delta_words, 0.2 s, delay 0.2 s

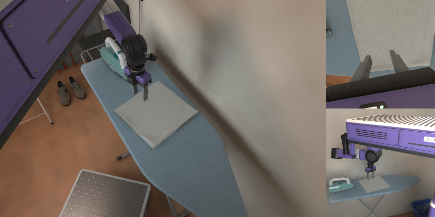R -108 825 710, 0 100 -1, 76 -1 -65, 49. Camera 1814, -1 79 61, 100 1 0

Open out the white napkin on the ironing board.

R left 42 down 62 away 35 cw 5
